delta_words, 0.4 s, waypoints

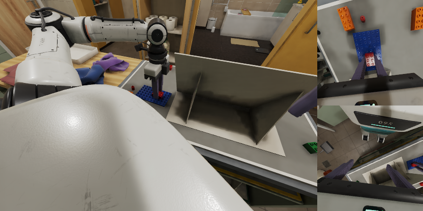R 208 99 32, 0 100 0, -58 0 82, 128. L -4 377 409, 0 100 1, 43 -1 90, 30. Base. Head 54 49. Camera 416, 0 75 66, 100 0 0

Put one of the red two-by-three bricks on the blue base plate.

R right 0 L down 2 open 14 E499500
